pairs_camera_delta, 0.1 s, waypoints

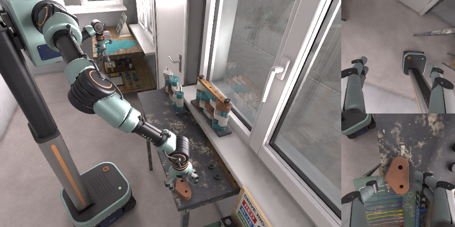R 46 287 815, 9 72 68, 95 -27 17, 67, tips 0 -43 145, 12 41 146, -12 42 147. L -476 -386 1454, 0 78 62, 65 47 -59, 126, tips 0 75 145, 12 -74 147, -12 -74 147. Base. Camera 782, 0 -78 -62

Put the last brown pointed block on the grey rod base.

R: position x=-1 y=+3 z=+4 index index_x=+0 index_y=+0 index_z=+0 middle middle_x=+0 middle_y=+1 middle_z=+0 | L: position x=+0 y=+0 z=+0 rotation rx=+0.0 ry=+0.1 rz=-0.1 | base forward=+0 left=+0 turn_left=+0.0
